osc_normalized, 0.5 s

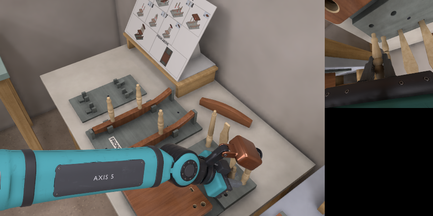R 774 -630 805, 49 -59 -64, 77 64 0, 19. Base. Camera 337 -621 1514, 61 30 -73, 44 -90 0

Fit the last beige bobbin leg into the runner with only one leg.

[0.024, 0.628, 0.084, 0.006, -0.009, 0.135, 1.00, 0.000, 0.000, 0.000]
